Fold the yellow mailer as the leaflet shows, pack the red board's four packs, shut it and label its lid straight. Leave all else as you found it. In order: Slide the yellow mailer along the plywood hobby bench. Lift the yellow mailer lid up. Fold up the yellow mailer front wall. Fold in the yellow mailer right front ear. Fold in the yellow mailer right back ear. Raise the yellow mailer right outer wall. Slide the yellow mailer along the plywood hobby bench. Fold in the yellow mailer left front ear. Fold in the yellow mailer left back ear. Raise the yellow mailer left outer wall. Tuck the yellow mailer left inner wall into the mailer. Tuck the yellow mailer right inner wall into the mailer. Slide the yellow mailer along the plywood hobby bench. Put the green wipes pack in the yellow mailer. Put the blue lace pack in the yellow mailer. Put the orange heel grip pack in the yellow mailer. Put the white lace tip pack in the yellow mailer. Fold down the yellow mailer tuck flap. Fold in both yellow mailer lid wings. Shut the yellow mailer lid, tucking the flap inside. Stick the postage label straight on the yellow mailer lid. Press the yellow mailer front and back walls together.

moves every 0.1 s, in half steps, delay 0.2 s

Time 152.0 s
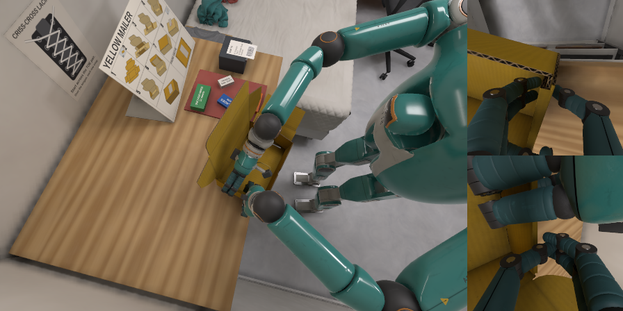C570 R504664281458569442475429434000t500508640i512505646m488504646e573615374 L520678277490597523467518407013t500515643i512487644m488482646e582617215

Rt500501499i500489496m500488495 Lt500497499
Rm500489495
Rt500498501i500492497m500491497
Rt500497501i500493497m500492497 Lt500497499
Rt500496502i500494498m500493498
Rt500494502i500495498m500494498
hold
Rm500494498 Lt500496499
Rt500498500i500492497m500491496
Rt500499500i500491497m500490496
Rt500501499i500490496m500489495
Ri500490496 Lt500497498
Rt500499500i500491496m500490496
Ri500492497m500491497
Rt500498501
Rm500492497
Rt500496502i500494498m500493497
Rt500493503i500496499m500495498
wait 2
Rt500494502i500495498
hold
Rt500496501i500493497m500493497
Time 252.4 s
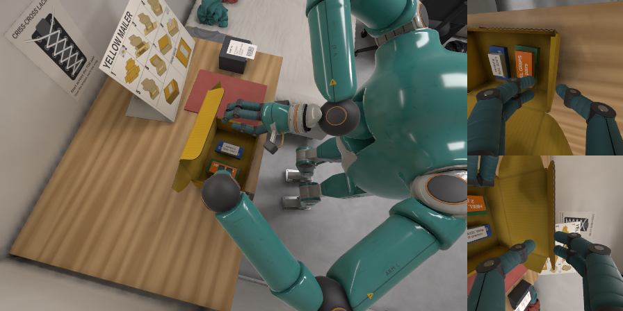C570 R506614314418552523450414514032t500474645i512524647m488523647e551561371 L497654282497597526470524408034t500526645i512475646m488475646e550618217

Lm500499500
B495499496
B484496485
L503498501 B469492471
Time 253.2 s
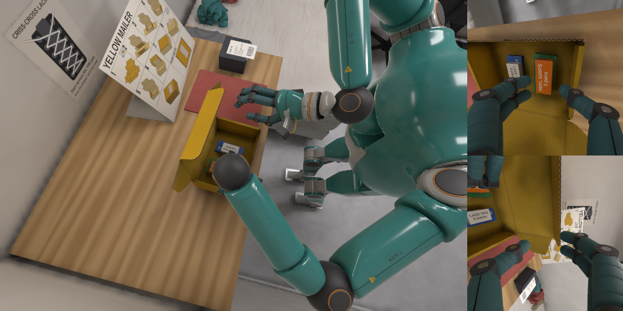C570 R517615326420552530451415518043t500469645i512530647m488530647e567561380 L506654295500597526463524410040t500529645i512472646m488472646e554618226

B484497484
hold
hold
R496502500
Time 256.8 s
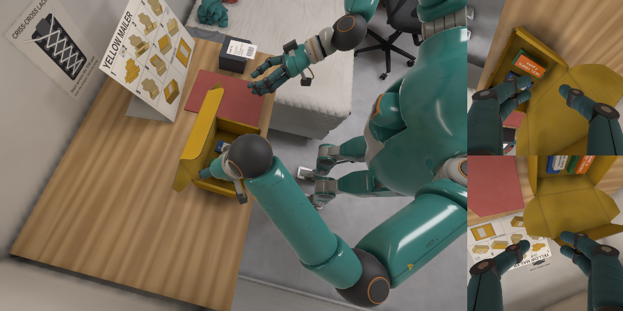C570 R521619349422562492491475404043t500469645i512530647m488530647e597553415 L498635288478596517405483473040t500529645i512472646m488472646e562606230

R489502509525472494500 L486484481496518509500
R489504509524472492500 L486484481496518509500
R489502509524472492500 L484486482496518509500
R489502509525472494500 L484486482495518508500t500502500i500498500m500498500
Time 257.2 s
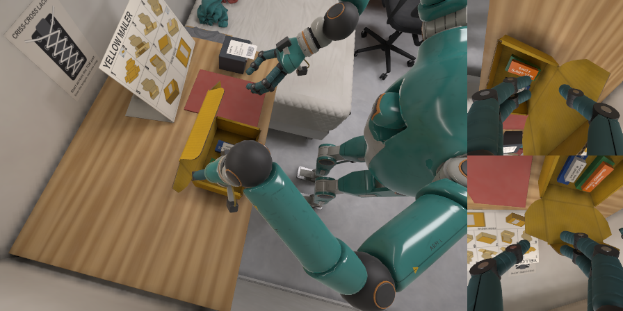C570 R519620350427568488511494401043t500469645i512530647m488530647e599552416 L494632284474595517404476487040t500529645i512472646m488472646e563605229

R489504509525472494500 L484486482496518509500
R488506507524472492500 L484486482495518510500
R490504506522472493500 L484486482495518510500
R491504508523472495500 L485486483496518509500
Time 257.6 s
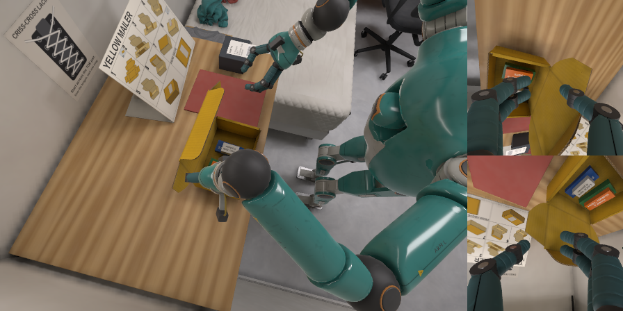C570 R517620352434574486532510406043t500469645i512530647m488530647e599552416 L491629280470594518405469501042t500530645i512471646m488471646e563603228

R488502507525472494500e493506493 L483486485496518509500
R487502506525472494500e490506487 L482486486496518509500
R487504506525472494500 L478490488496518509500
R485506507525472494500 L473492491496518509500
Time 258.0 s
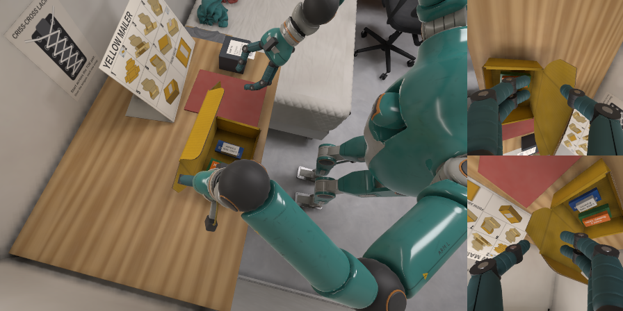C570 R514622354441579486551524418043t500469645i512530647m488530647e597554416 L487626276465592519409462516043t500531645i512471646m488470646e564602227

R483508506525472494500 L465506505497514507500
R480506506525472494500 L460516518498508504500
R473510505524472492500 L462524522
R463516504522474493500 L468528520
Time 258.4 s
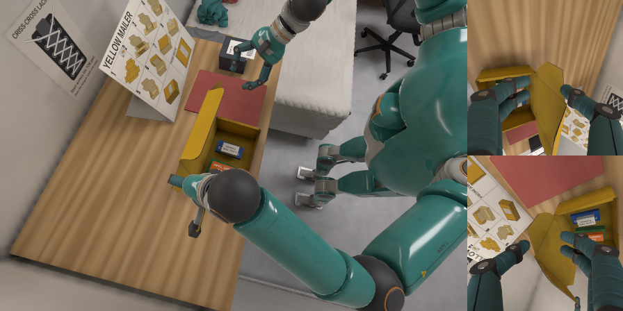C570 R511623355447584489569535436043t500469645i512530647m488530647e594557413 L481625275463590522414457528043t500531645i512471646m488470646e563602229

R450532499514484496500 L476528515
R441544492506494499500e465546458 L483530511
R450550491501498502500e469540462 L488532507
R465548496 L490530506
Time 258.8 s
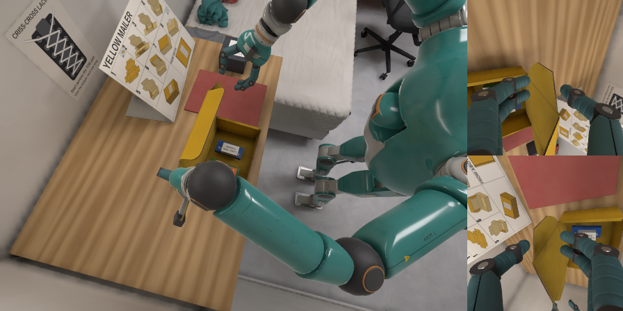C570 R503627356453588493580539455043t500469645i512530647m488530647e587564408 L474631279463590522415457529043t500531645i512471646m488470646e559604236

R483528499 L495516503
R496512500 L498508501
hold
hold
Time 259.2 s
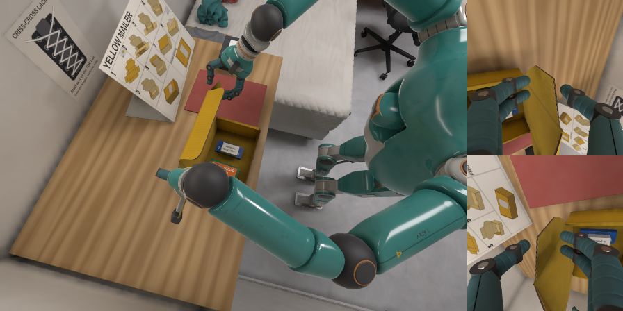C570 R495637355453588493581539456043t500469645i512530647m488530647e582572402 L471637280462590522415457529043t500531645i512471646m488470646e558607237

Rt500504500i500495500m500496500 Lt500496500i500504500m500504500
Rt500505500m500495500 Li500505500m500505500
Rt500505500i500495500m500495500 Lt500496500
Rt500505500i500495500m500495500 Lt500496500i500505500m500505500
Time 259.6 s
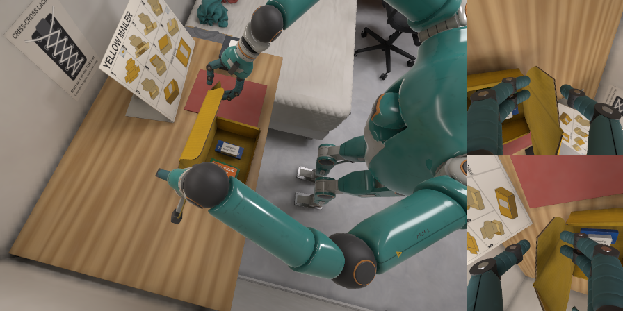C570 R495637355453588493580540456042t500470645i512529647m488529647e583572402 L471637280462590522415457529042t500530645i512471646m488471646e558607237

Rt500505500i500495500m500495500 Lt500496500i500505500m500505500
Rt500505500i500495500m500495500 Lt500496500i500505500
Rt500505500i500495500m500495500 Lt500496500i500505500m500505500
Rt500505500i500495500m500495500 Lt500496500i500505500m500504500
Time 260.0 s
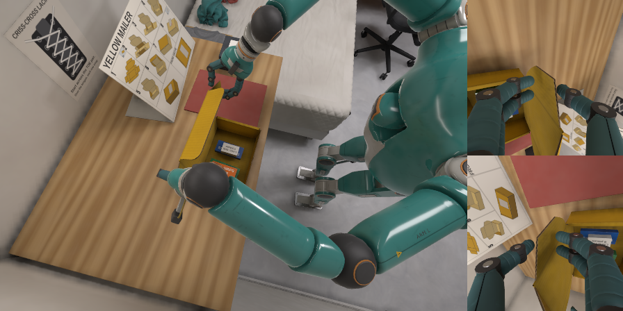C570 R495636355453588493580540456029t500477645i512522647m488523647e583572402 L471637280462590522415457529031t500525645i512477646m488477646e558607237

Rt500505500i500495500m500495500 Lt500496500i500505500m500504500
Rt500505500i500494500m500495500 Lt500496500i500505500m500505500
Rt500505500i500494500m500495500 Lt500496500i500505500
Rt500505500i500494500m500495500 Lt500496500i500505500m500505500
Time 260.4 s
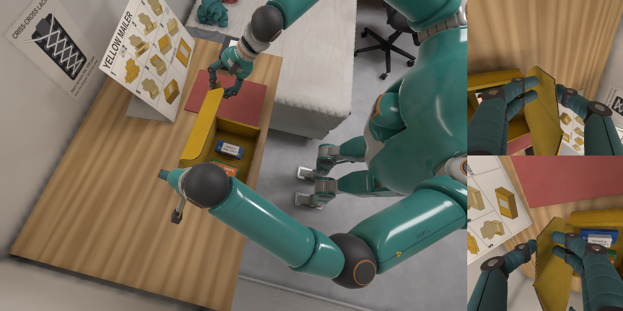C570 R495636355453588493580540456017t500483645i512517647m488517647e583572402 L471637280462590522415457529020t500520645i512483646m488482646e558607237

Rt500505500i500494500m500495500 Lt500496500i500505500m500505500
Rt500505500i500494500m500495500 Lt500496500i500505500m500505500
Rt500499500i500499499m500494500 Lt500496500i500505500m500505500
Rt500499500m500494500 Lt500495500i500505500m500505500
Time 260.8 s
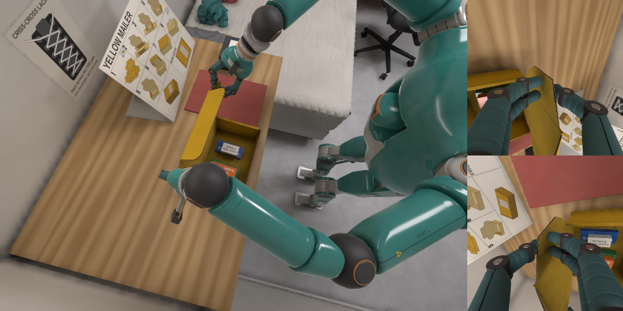C570 R495636355453588493580540456006t500488646i512510647m488511647e583572402 L471637280462590522415457529010t500515645i512489647m488487646e558607237

Rt500507497i500493497m500497498 Lt500501500i500500499m500505500
Rt500518492i500486495m500491495 Lt500498499i500502499m500501500
Rt500526486i500480491m500484491 Lt500489495i500509496m500506497
Rt500526485i500479490m500482491 Lt500479490i500516493m500513493
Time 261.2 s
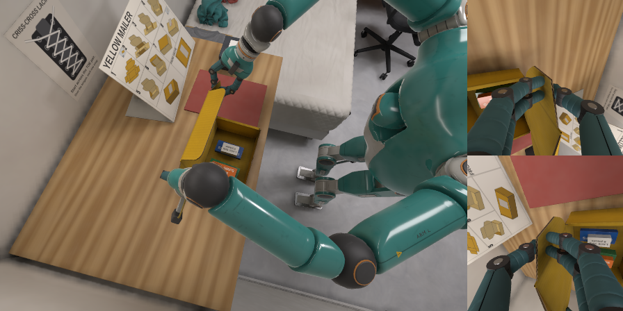C570 R495636355453588493580540456003t500488646i512509646m488507647e583572402 L471636280462590522415457529004t500514646i512491647m488493647e558607237

R500500500500502500500 Lt500475486i500521490m500518490
R504500500492510503500m500482491 L503500498511490498500
R507500500484520505500 L508500497520478494500
R510500501481524507500i500480490 L508500497523474495500
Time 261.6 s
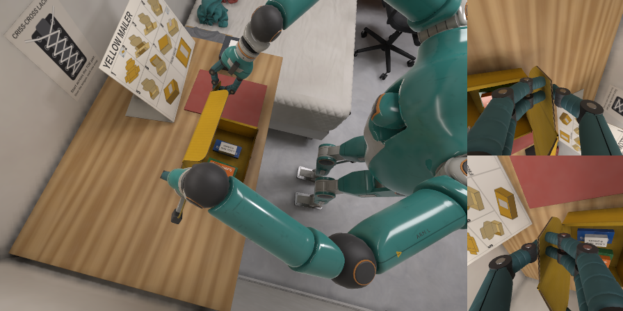C570 R495637355453588494580539455000t500491645i512507646m488507646e582572402 L471637280462590522414457529000t500510645i512493646m488494645e558607237

R512500500481526507500 L507500496523474495500i500518491
R512502500481526507500 L508502495525472494500
R510504501481526507500 L507502493525472494500
R511502503478526507500e513480509 L506502494525472494500i500516492m500519490e516506473
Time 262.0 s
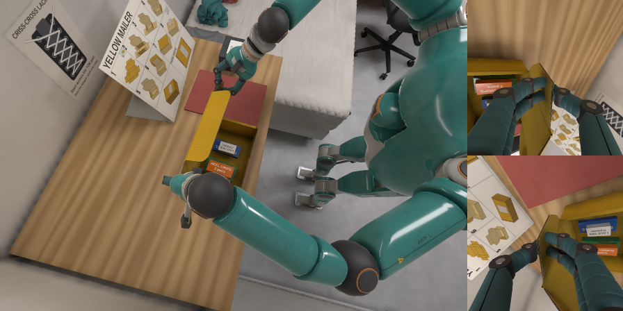C570 R497637355448585490570536438000t500491645i512506646m488507646e584569406 L473637280462588529409458507000t500510644i512495646m488494646e560609234

R511500503478526507500i500483491m500480489 L506500494525472494500
R511502503480526506500 L508500490525472494500
R509502504478524507500 L508500490525472494500i500514493m500521488
R509502504477522505500i500484492m500477487 L508502490526472493500
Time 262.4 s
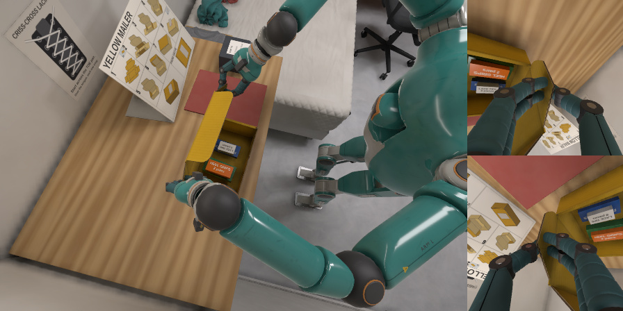C570 R499637354442581488555527421000t500491645i512504645m488509647e587566408 L475637280460584536409464481000t500510644i512497645m488492646e563611229

R511502503473522503500 L508500490525472491500
R510502501471520502500 L507500489526474489500i500512494m500524487
R509502499471518502500 L506502491528476487500
R511502498469516500500t500523487i500486493m500474486e508502524 L506502491529478486500t500478488i500512495m500526486
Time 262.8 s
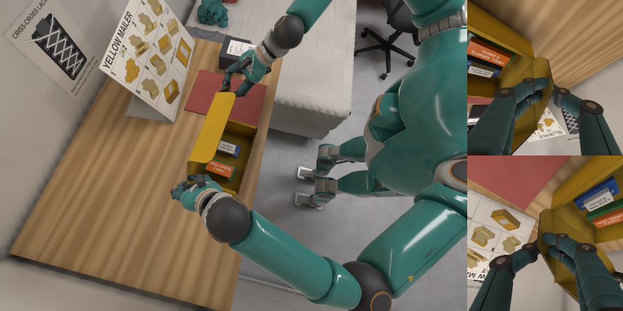C570 R502637353437576484540514410000t500492645i512504645m488511647e588564410 L477637280457579543413475458000t500510644i512497645m488490647e567614224

R511502498469516500500 L509502492528482485500
R512502497469514500500 L512502493529482482500
R516506492469514503500t500522487i500487494m500472484 L513502494529482482500i500510496m500528485
R521508480468512506500 L515502498530482484500
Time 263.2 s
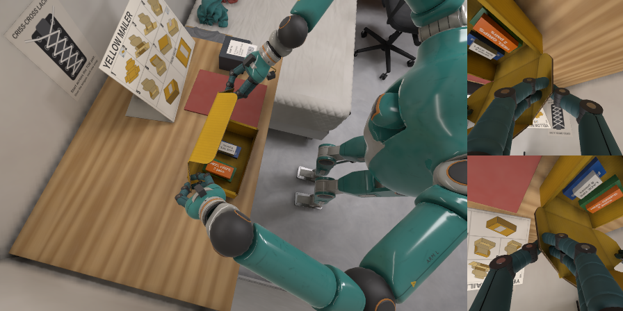C570 R504637351435571475530493405000t500492645i512503644m488512648e590565415 L479637279458574552418494443000t500509644i512498644m488489647e569616221

R525512468468512506500 L520504502532484483500m500529483
R523512462472516501500 L533506508533486484500
R520512464477522498500 L543508516532486487500
R518518465480524498500t500520489i500484492 L543510520524480485500
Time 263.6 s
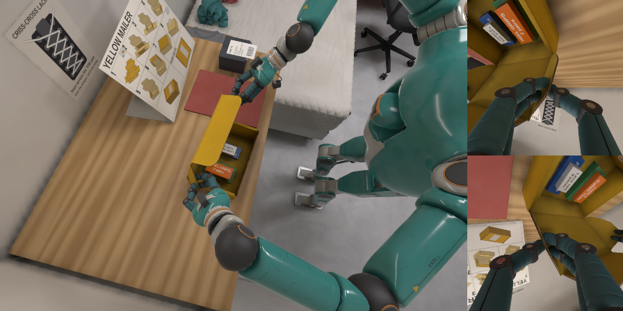C570 R508638347431563466522473406000t500493644i512504645m488511648e590572422 L483638280461568562426518435000t500508644i512498645m488489648e573620217

R519524467485522502500 L539514521517476485500t500481489i500513493
R523528476495514515500t500519490i500481490e481542488 L537520517516478495500e544500465
R525530484504504526500 L537528510515484509500t500482490i500516492m500525485
R525530487509500530500 L534528502514494522500
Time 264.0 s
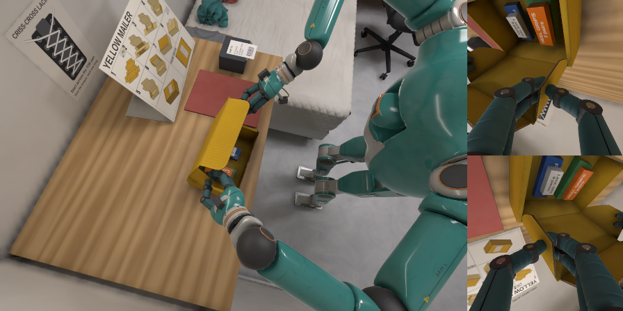C570 R512642340425559469506460409000t500494643i512507647m488509647e586580421 L492640283458561567440537429000t500507643i512495646m488492647e581622210

R521532489510498531500 L528530496512500530500t500482491i500519490m500523486
R521532492511496533500 L523530495510502534500
R519534493511498533500 L522532493510504534500
R516534495510498531500e487554480 L520534494511504536500
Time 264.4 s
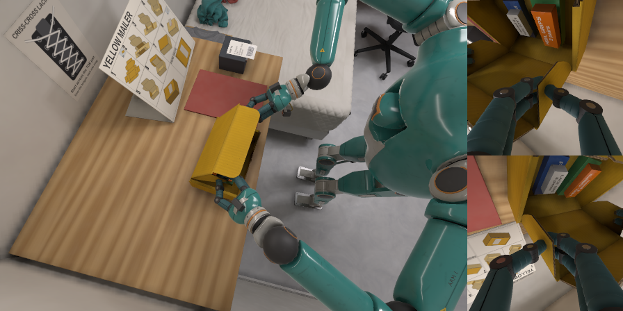C570 R517647337414544473512467407000t500494643i512507647m488509647e583590419 L499646284446548569440535428000t500507643i512493647m488493646e593626203

R516536495512498530500t500518491i500479489e489550479 L517536494509504537500
R514536496513498532500e491554478 L513536494509502537500
R512538497511498533500e492558476 L510538496509502537500
R512540500512498530500 L511538498508502535500
